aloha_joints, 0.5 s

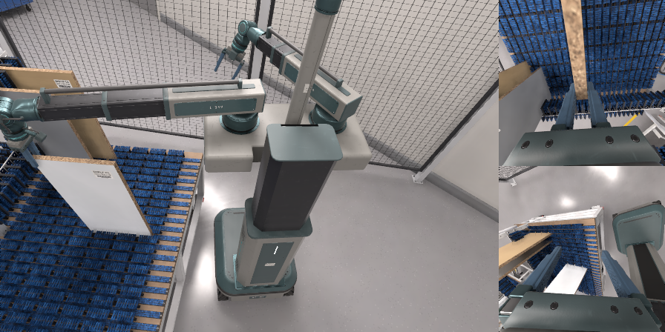R joints -33 46 73 22 -83 -123, 465 202 1130, -10 38 -92, -45 -84 -30, 80. L joints 97 162 161 0 -90 -18, -31 892 1109, 0 0 -100, -98 20 0, 19. Torso joints 860. Camera -801 306 2076, 60 -14 -79, -10 -99 10
[1.684, 0.162, 0.161, 0.002, -1.566, -0.312, 0.24, -0.567, 0.046, 0.073, 0.387, -1.445, -2.146, 1.00, 0.860]

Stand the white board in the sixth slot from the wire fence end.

[1.703, 0.142, 0.142, 0.001, -1.565, -0.330, 0.00, -0.568, 0.045, 0.073, 0.388, -1.445, -2.147, 1.00, 0.859]
